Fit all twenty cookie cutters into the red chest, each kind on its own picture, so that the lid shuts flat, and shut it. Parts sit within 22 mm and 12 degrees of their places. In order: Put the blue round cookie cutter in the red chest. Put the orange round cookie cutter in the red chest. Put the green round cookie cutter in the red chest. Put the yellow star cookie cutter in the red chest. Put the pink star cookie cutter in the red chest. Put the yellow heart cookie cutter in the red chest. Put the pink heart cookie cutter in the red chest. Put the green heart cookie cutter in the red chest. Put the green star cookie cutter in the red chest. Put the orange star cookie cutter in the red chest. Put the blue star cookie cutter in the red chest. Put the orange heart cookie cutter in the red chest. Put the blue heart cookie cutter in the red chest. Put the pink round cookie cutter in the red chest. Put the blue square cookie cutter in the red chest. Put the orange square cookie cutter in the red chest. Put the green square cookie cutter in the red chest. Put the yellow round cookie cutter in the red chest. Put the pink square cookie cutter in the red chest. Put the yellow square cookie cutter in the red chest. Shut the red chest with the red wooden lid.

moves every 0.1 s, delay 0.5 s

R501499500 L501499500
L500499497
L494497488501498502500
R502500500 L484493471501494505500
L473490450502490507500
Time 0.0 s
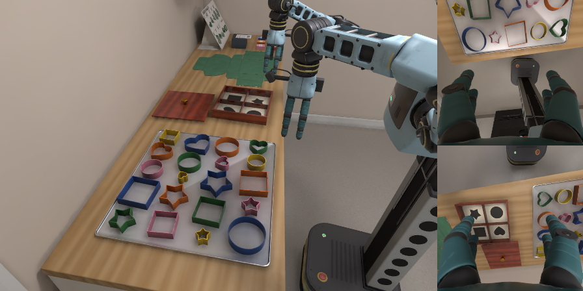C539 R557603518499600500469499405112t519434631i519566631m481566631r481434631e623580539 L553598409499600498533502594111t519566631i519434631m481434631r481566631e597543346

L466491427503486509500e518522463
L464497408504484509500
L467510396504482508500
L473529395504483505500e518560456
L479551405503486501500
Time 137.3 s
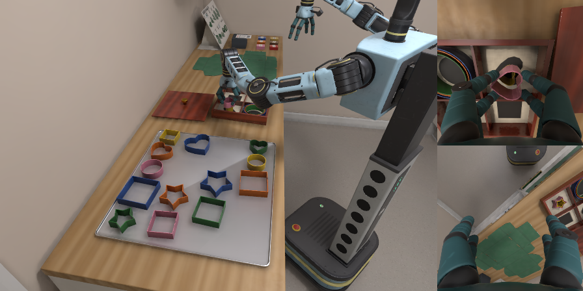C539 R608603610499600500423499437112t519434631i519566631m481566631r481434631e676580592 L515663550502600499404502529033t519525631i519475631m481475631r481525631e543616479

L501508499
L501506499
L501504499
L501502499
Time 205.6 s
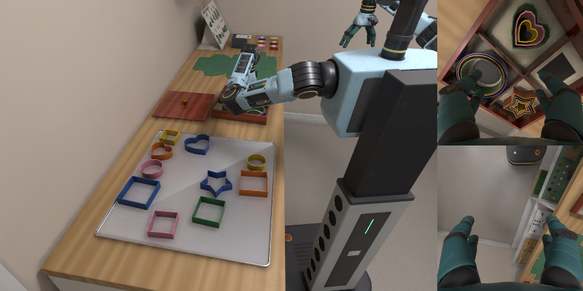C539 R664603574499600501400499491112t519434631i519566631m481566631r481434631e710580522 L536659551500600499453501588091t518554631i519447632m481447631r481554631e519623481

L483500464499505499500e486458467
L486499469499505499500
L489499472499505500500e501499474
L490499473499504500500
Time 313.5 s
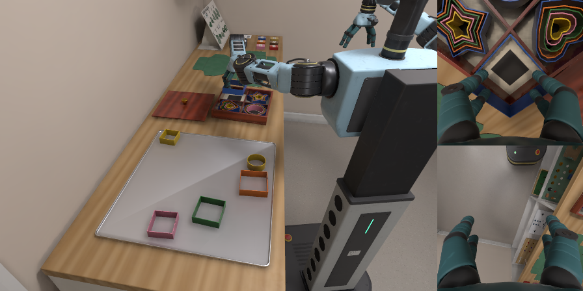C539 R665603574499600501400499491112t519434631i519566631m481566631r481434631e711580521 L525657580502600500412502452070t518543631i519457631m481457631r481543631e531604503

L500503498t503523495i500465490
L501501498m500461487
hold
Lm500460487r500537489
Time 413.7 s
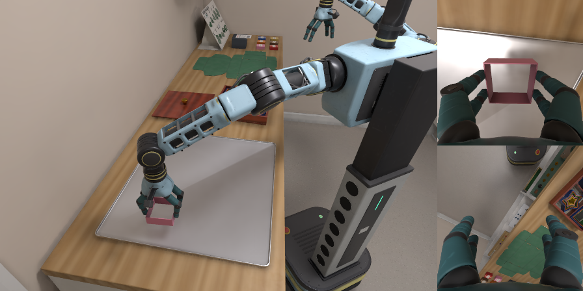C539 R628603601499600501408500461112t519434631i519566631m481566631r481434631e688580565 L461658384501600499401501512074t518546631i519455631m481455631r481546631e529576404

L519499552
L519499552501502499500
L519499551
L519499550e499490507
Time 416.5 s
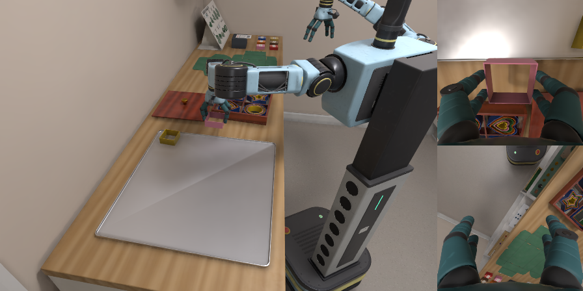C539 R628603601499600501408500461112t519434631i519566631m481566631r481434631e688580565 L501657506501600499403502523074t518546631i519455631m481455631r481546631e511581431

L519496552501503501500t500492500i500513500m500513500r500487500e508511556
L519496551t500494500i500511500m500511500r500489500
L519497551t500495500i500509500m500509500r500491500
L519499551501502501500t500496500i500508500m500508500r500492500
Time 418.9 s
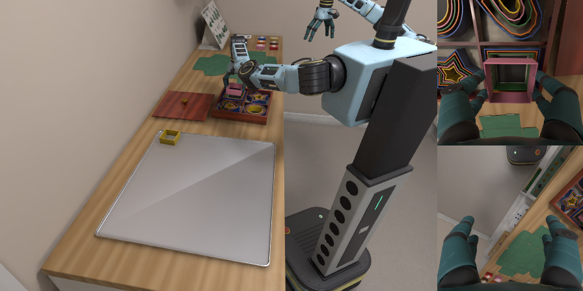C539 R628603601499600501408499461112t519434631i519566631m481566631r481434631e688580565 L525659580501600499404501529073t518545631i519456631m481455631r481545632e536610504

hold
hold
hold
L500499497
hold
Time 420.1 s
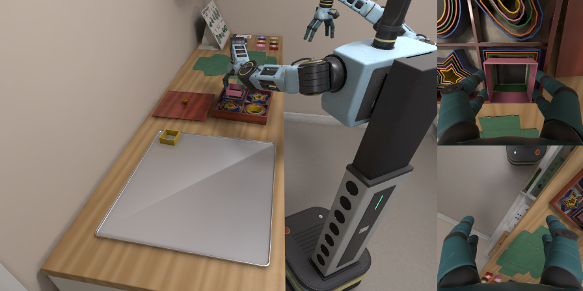C539 R628603601499600501408499461112t519434631i519566631m481566631r481434631e688580565 L525660580501600499404501529073t518545631i519456631m481455631r481545632e536611504

hold
L500500499
L500501500
L500503499
L500505499
L500507498
L500509499
L500510499
L500510499
L500507498
L501505498
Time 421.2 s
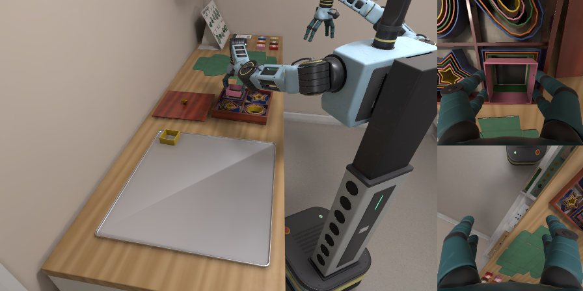C539 R628603601499600501408499461112t519434631i519566631m481566631r481434631e688580565 L525662580501600499404501529073t518545631i519456631m481455631r481545632e537611504

hold
hold
hold
hold
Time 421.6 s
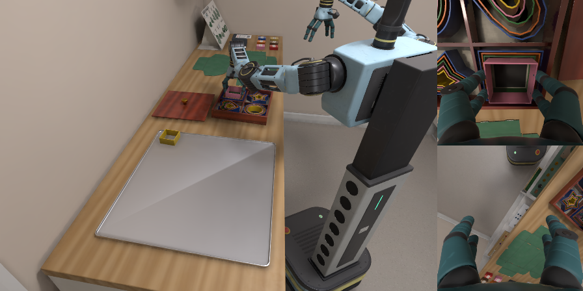C539 R628603601499600501408499461112t519434631i519566631m481566631r481434631e688580565 L525665580501600499404502529073t518545631i519456631m481455631r481545632e537612504

hold
hold
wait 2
Lt500497500i500505500m500505500r500495500
Lt500499500i500502500m500502500r500498500
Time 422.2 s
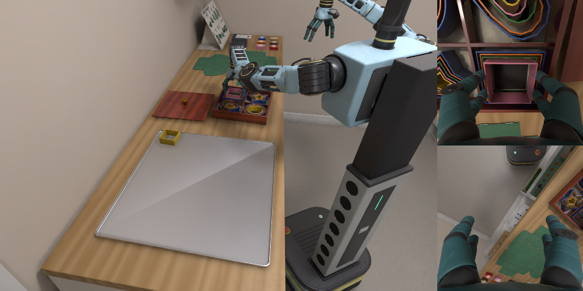C539 R628603601499600501408499461112t519434631i519566631m481566631r481434631e688580565 L525667580501600499404501529074t518546631i519455631m481455631r481546632e538612504

Lt500501500i500499500m500499500r500501500
Lt500503500i500497500m500497500r500503500
Lt500505500i500496500m500495500r500504500
Lm500496500r500504500
Lt500502500i500496500m500497500r500502500
Lr500501500
hold
Lr500501500
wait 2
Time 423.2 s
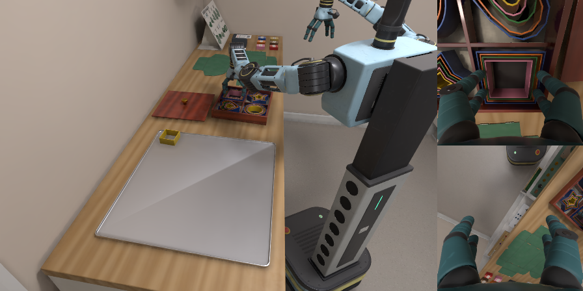C539 R628603601499600501408499461112t519434631i519566631m481566631r481434631e688580565 L525667580501600499404501529083t518550631i519451631m481451631r481549632e537612504

L501497498
L501494498
L500488498
L500483498
L499482497
L498484494i500501500r500501500
L494489489t500496500i500506500m500506500r500495500
L488495482t500498500i500502500m500502500r500498499
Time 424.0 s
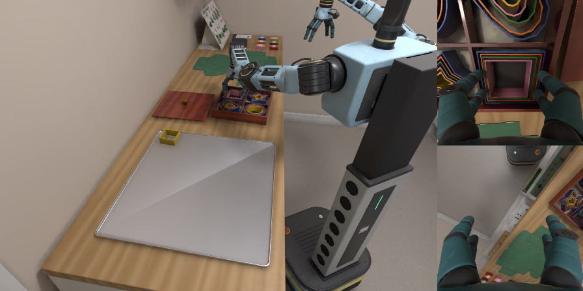C539 R628603601499600501408499461112t519434631i519566631m481566631r481434631e688580565 L525666580501600499404501529085t518550631i519449631m481450631r481550632e537612504

L480499474t500496500i500506500m500507500r500494500
L472500466t500501500i500499500m500499500r500501500
L466500460t500501500
L462499456
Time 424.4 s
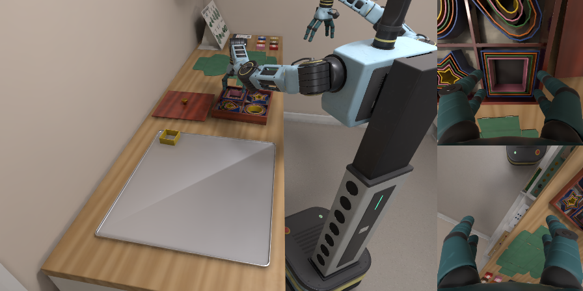C539 R628603601499600501408499461112t519434631i519566631m481566631r481434631e688580565 L524660580501600499404501529085t518550631i519449631m481450631r481550632e536611503

L460499454
L460499453
L460498452499499500500
L460497453
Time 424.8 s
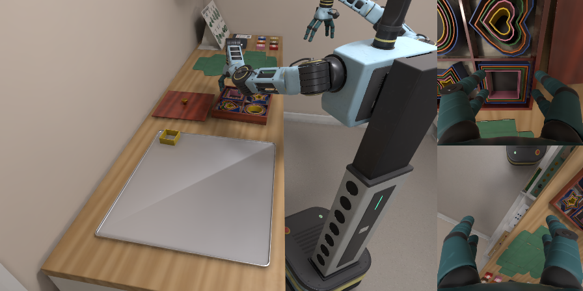C539 R628603601499600501408499461112t519434631i519566631m481566631r481434631e688580565 L518659572501600500404501529077t518547631i519454631m481454631r481546631e529613496

L460497453e487497465
L461498453
L461499452
L462500452
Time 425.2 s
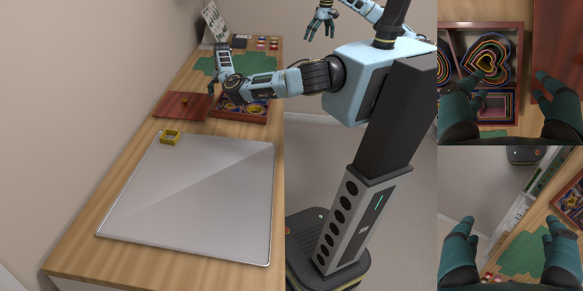C539 R628603601499600501408499461112t519434631i519566631m481566631r481434631e688580565 L505659557501600500404501529080t518549631i519452631m481452631r481548632e520615482

L462500452
L462500452
L462499452
L461499452
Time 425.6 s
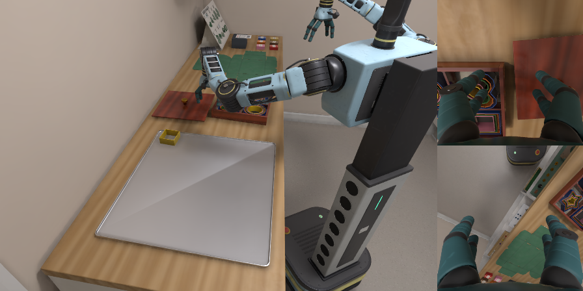C539 R628603601499600501408499461112t519434631i519566631m481566631r481434631e688580565 L490659541501600499404501528080t518549631i519452631m481452631r481549632e514614468

L462498452
L462498453
L464498455
L466500458
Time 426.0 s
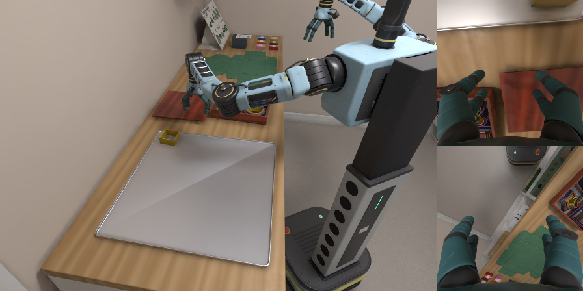C539 R628603601499600501408499461112t519434631i519566631m481566631r481434631e688580565 L477659525501600499404502528080t518549631i519452631m481452631r481549632e511610456

L472505465
L478510472
L486514481
L492515488
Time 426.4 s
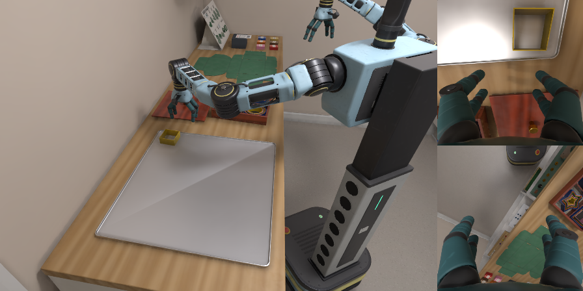C539 R628603601499600501408499461112t519434631i519566631m481566631r481434631e688580565 L463659508502600499404502528080t518549631i519452631m481452631r481549632e510605447

L497512494
L500508498
hold
hold
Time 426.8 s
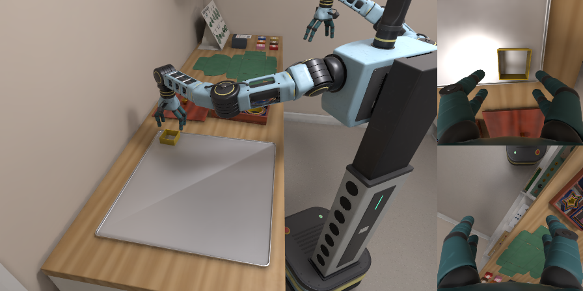C539 R628603601499600501408499461112t519434631i519566631m481566631r481434631e688580565 L452661496502600499404502528081t518549631i519452631m481452631r481549632e509603445

hold
hold
hold
hold
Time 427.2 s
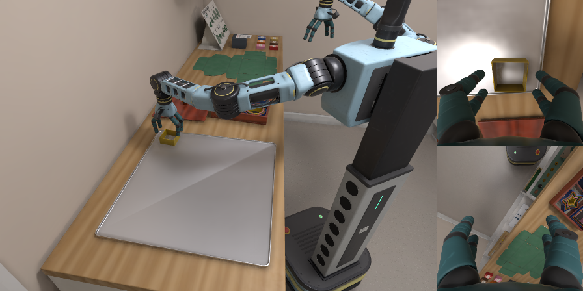C539 R628603601499600501408499461112t519434631i519566631m481566631r481434631e688580565 L450665493501600499404502528081t518549631i519452631m481452631r481549632e510605446

L502498500
hold
hold
hold
L502499499
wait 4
L502501499
L502503498500499500500
L502507498
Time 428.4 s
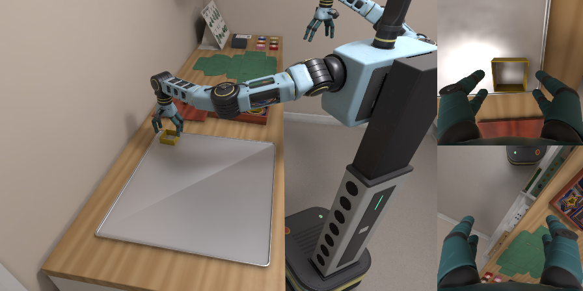C539 R628603601499600501408499461112t519434631i519566631m481566631r481434631e688580565 L450666493501600499404501528081t518549631i519452631m481452631r481549632e510605446

L501509498
L501511499
L501511499
L502510500
L502507499
hold
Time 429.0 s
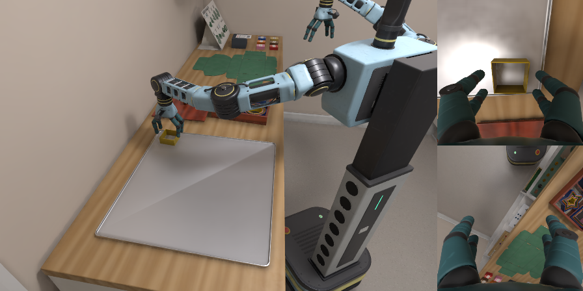C539 R628603601499600501408499461112t519434631i519566631m481566631r481434631e688580565 L450667493501600499404501527081t518549631i519452631m481452631r481549632e510605446

hold
hold
L501499500t500495500i500505500m500505500r500495500
Lr500491500
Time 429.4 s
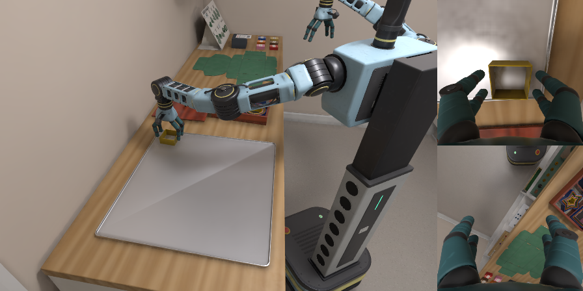C539 R628603601499600501408499461112t519434631i519566631m481566631r481434631e688580565 L450671493501600499404502527081t518549631i519452631m481452631r481549632e510607447

Lt500495500r500496500
Lt500495500i500505500m500505500r500497500
Lt501500500i500501500m500501500r500501500
Lt500497500i500506500m500506500r500494500
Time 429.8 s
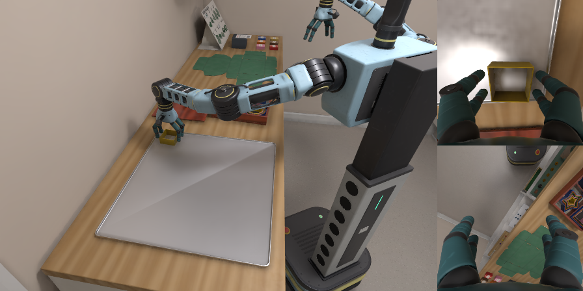C539 R628603601499600501408499461112t519434631i519566631m481566631r481434631e688580565 L450672493501600499404502527080t518548631i519452631m481452631r481548632e510607447

Li500503500m500503500r500497500
Lt500496500i500506500m500506500r500495500
Lt500492499i500512499m500512499r500489499
Lt500489499i500517498m500517498r500484498
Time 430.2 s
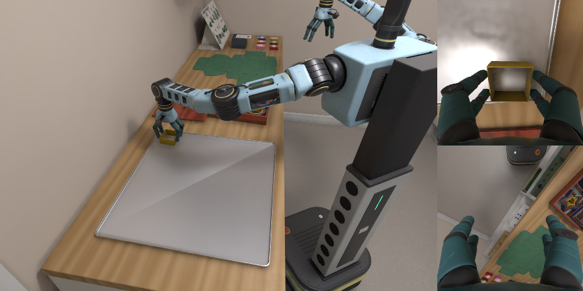C539 R628603601499600501408499461112t519434631i519566631m481566631r481434631e688580565 L450672493501600499404502527068t518542631i519457631m481458631r481543632e510607447

Lt500491499i500515498m500515498r500486498
Lt500494499i500510499m500511499r500490499
Lt500496500i500507500m500507500r500494500
Lt500497500i500504500m500505500r500496500
Lt500498500i500503500m500503500r500498500
Lt500498500i500502500m500502500
Li500503500m500503500r500497500
L502497499t500497500i500504500m500505500r500495500
L502495499i500505500m500506500
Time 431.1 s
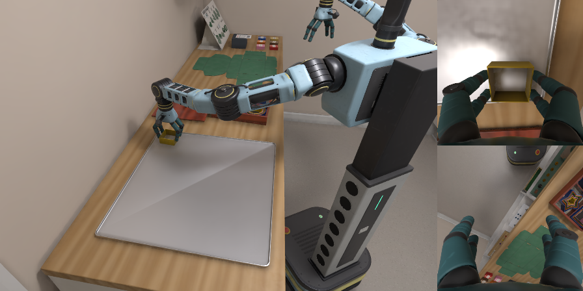C539 R628603601499600501408499461112t519434631i519566631m481566631r481434631e688580565 L450672493501600499404502527064t519541631i519460631m481460631r481541631e510607447

L502492499i500506500
L502489499
L502487499i500505500m500505500
L502488499
L502491499
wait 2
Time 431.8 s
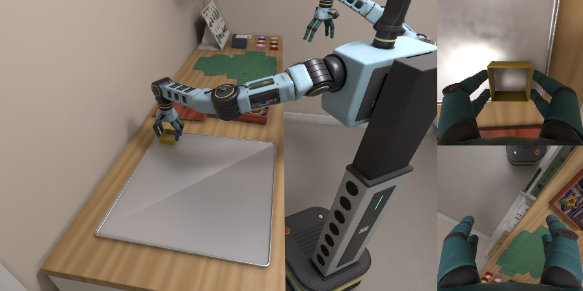C539 R628603601499600501408500461112t519434631i519566631m481566631r481434631e688580565 L450671493501600499404501527064t519541631i519460631m481460631r481541631e510607447

hold
L502497499
L502494499
L502487499
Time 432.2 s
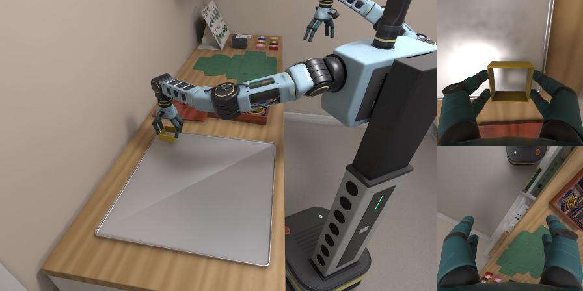C539 R628603601499600501408499461112t519434631i519566631m481566631r481434631e688580565 L450668493501600499404501527064t519541631i519460631m481460631r481541631e510605446

L502481499
L503477501
L505477504
L510481509
L515487515
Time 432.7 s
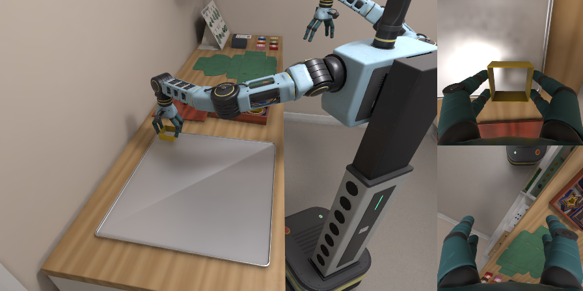C539 R628603601499600501408500461112t519434631i519566631m481566631r481434631e688580565 L450667493501600499404501527064t519541631i519460631m481460631r481541631e510605445

L522492522
L528496530
L533498535
L535500538
